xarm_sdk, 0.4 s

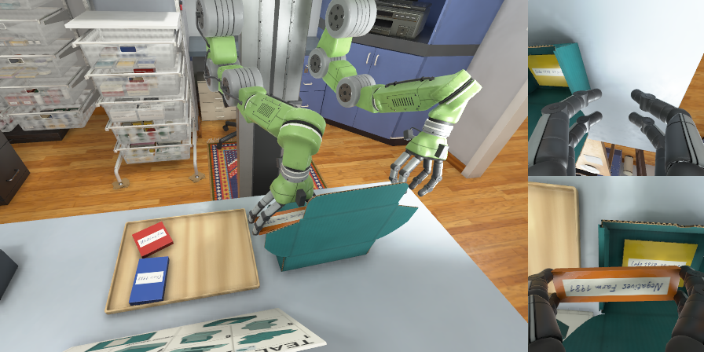R 545 -73 986, 0 -1 -100, -15 99 -1, 126, tips 19 -86 139, 18 87 138, -18 87 138, -18 -86 138. L 514 267 1030, 25 -20 -95, 4 98 -20, 39, tips 18 27 147, 18 -27 146, -18 -28 146, -18 27 147. Base. Camera 955 -227 1500, -74 16 -65, 17 98 5
right.set_servo_cartesian([544.5, -73.5, 986.1, -179.6, 0.0, -171.5])
right.set_gripper_position(850)
right.move_thumb(18.6, -85.7, 138.8)
right.move_index(18.4, 87.2, 137.9)
right.move_middle(-18.4, 87.0, 137.8)
right.move_ring(-18.4, -86.2, 138.4)
left.set_servo_cartesian([513.6, 266.9, 1030.0, -168.1, 14.7, -179.4])
left.set_gripper_position(260)
left.move_thumb(18.4, 27.5, 146.8)
left.move_index(18.4, -27.2, 146.5)
left.move_middle(-18.4, -27.5, 146.5)
left.move_ring(-18.4, 27.2, 146.6)
base.move(0.0, 0.0, 0.0)

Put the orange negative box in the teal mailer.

right.set_servo_cartesian([547.2, 8.5, 983.6, -179.8, 0.3, -176.0])
right.move_thumb(18.6, -65.3, 146.4)
right.move_index(18.4, 53.3, 149.1)
right.move_middle(-18.4, 53.0, 148.8)
right.move_ring(-18.4, -52.8, 149.2)
left.set_servo_cartesian([513.6, 267.2, 1029.9, -168.1, 14.7, -179.4])
left.set_gripper_position(265)
left.move_thumb(18.4, 27.6, 146.8)
left.move_index(18.4, -27.9, 146.4)
left.move_middle(-18.4, -27.6, 146.4)
left.move_ring(-18.4, 27.9, 146.5)
base.move(-0.1, 0.2, 0.0)
